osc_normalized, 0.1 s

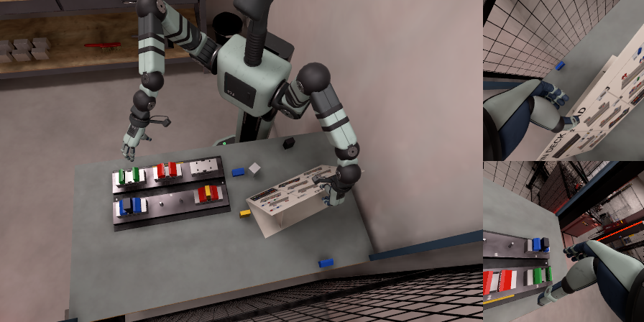R 539 -159 1178, 0 0 -100, 100 0 0, 81, tips 13 -10 103, 18 89 104, 3 90 105, -11 90 102. L 293 482 1174, -32 -39 -87, -48 -72 50, 33, tips 13 -17 104, 17 -62 105, 3 -63 105, -10 -63 102. Base. Camera 766 346 2129, -38 -17 -91, -55 83 8

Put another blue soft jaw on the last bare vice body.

[0.000, 0.000, 0.000, 0.000, 0.000, 0.000, -1.00, 0.000, 0.000, 0.000, 0.000, 0.000, 0.000, 0.000, 0.000, 0.000, 0.000, 0.000, 0.000, 0.000, 0.001, 0.025, 0.000, 0.000, 0.000, -0.09, 0.000, 0.019, 0.000, 0.000, -0.025, 0.000, 0.000, -0.025, 0.000, 0.000, -0.025, 0.000, 0.000, 0.000, 0.000]
